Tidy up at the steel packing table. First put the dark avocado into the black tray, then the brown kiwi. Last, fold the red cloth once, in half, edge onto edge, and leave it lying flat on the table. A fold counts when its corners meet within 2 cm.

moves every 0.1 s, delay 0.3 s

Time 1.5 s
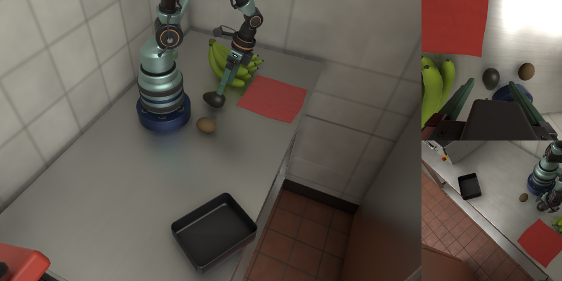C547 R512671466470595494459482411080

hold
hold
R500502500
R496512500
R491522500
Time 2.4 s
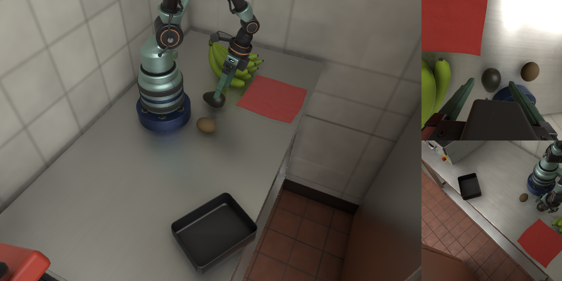C547 R509678466470595494459482411080

R497510500
hold
hold
R500499500500500500493
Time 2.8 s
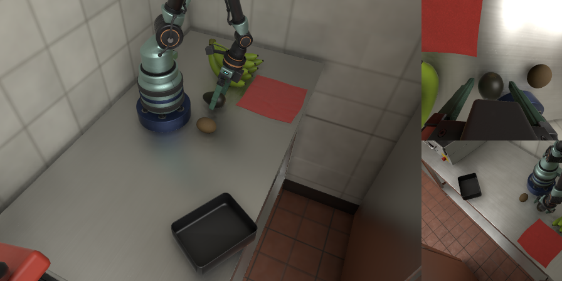C547 R506687465470595494459482411080

hold
R500500500
R500500500500500500493
hold
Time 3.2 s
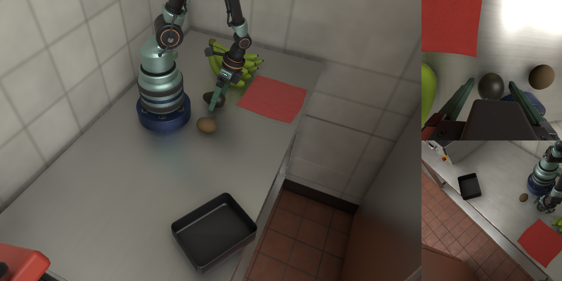C547 R506687465470595494459482411073

R500500500500500500493
hold
R500500500500500500493
hold
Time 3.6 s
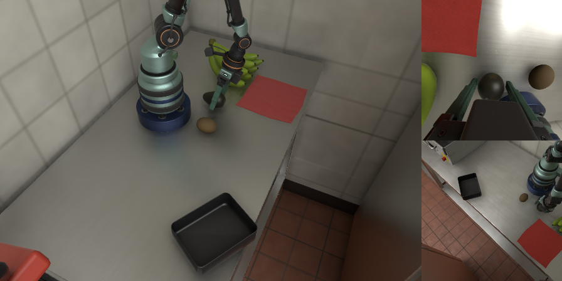C547 R506687465470595494459482411059

R500500500500500500493
hold
hold
R500500500500500500493
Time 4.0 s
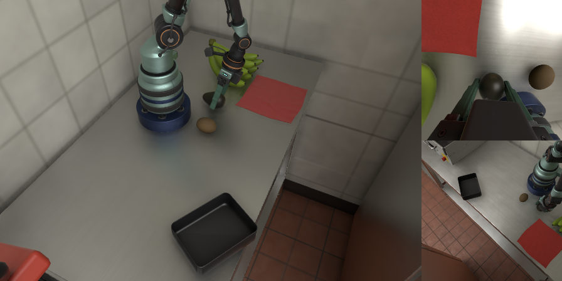C547 R506687465470595494459482411054

R500500500500500500493
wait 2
R502485500
R504470500
R504463498
R504462494501501501492
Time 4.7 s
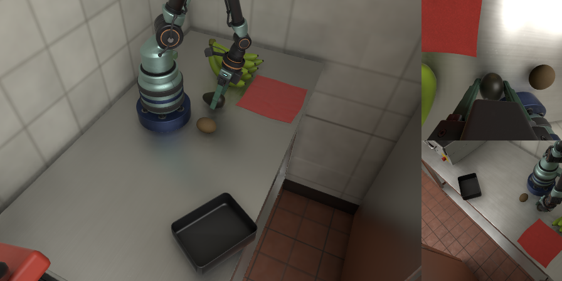C547 R506685465470595494459482411051

R504469482502504501500
R503480471503508501500
R502490465504510500500
R501498465504511500500
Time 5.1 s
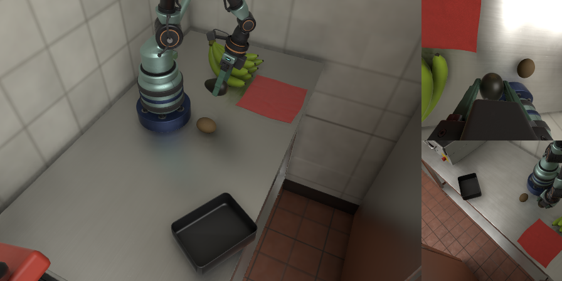C547 R508669461470595497457484411051

R501501464503512500500
R501502464502513500500
R502501463502514499500
R503501463501515499500
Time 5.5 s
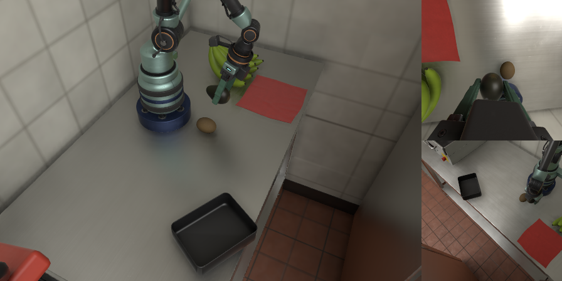C547 R508667444471595509442490419050

R504502463500516500500
R504502463500516500500
R503502462499516500500
R503502461499516500500
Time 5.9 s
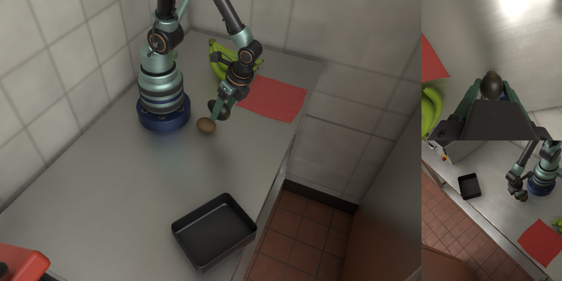C547 R508668426475595517425492434049

R504502460499516501500
R504502460499516501500
R503502460498517501500
R503502460498517502500
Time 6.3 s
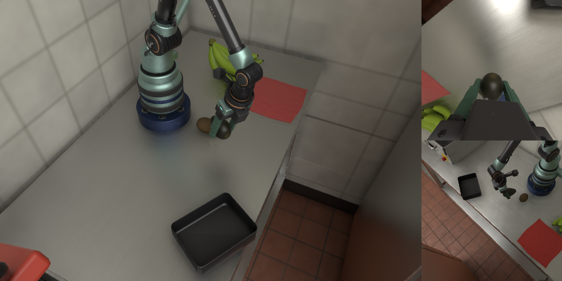C547 R508668408479595523412491454049

R503502459498516502500
R503502459498515502500
R503502460498514502500
R503502460498514502500
